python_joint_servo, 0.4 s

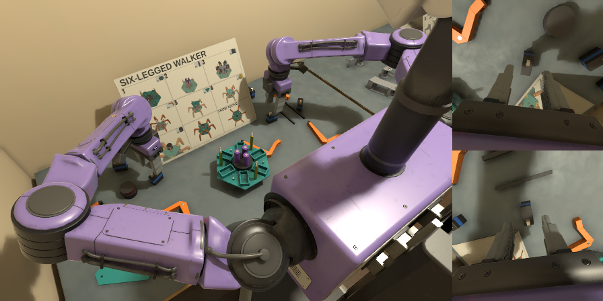R joints 95 49 82 103 -56 -102 1, 505 -198 82, 0 0 -100, -100 10 0, 46. L joints 117 55 54 103 -51 -89 -1, 503 275 81, -1 0 -100, 93 36 -1, 46. Torso joints 690. Base. Camera -47 360 745, 54 -35 -77, -56 -83 -2
right.servo_j([1.653, 0.861, 1.429, 1.792, -0.979, -1.787, 0.010])
right.gripper.move(0.046)
left.servo_j([2.043, 0.957, 0.946, 1.800, -0.896, -1.546, -0.021])
left.gripper.move(0.046)
torso.move(0.690)
base.move(0.000, 0.000, 0.000)

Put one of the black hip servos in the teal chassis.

right.servo_j([1.556, 0.849, 1.414, 1.773, -1.103, -1.688, -0.031])
left.servo_j([2.046, 0.959, 0.948, 1.802, -0.893, -1.551, -0.019])
torso.move(0.689)
